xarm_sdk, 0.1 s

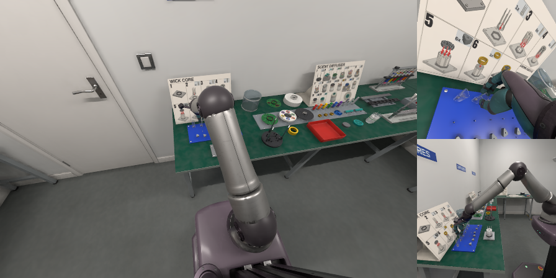R 709 89 849, 0 0 -100, 94 -34 0, 13, tips 15 32 125, 24 59 126, 6 61 126, -10 40 66, -22 39 60. Base. Head -9 52. Camera 18 143 1517, 61 -9 -79, -15 -99 0
arm.set_servo_cartesian([708.9, 89.3, 848.7, -179.8, 0.0, 69.9])
arm.set_gripper_position(113)
arm.move_thumb(15.4, 31.9, 124.7)
arm.move_index(23.5, 58.7, 125.9)
arm.move_middle(6.1, 60.7, 125.7)
arm.move_ring(-10.1, 40.3, 66.2)
arm.move_little(-21.5, 39.1, 59.8)
base.move(0.0, 0.0, 0.0)
head.move(-8.6, 51.6)

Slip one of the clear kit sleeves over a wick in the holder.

arm.set_servo_cartesian([709.1, 89.6, 848.5, -179.8, 0.0, 69.9])
arm.set_gripper_position(0)
arm.move_thumb(15.3, 34.5, 124.6)
arm.move_index(23.5, 54.1, 125.8)
arm.move_middle(6.1, 57.2, 125.2)
arm.move_ring(-10.1, 40.5, 65.4)
arm.move_little(-21.3, 39.1, 59.9)
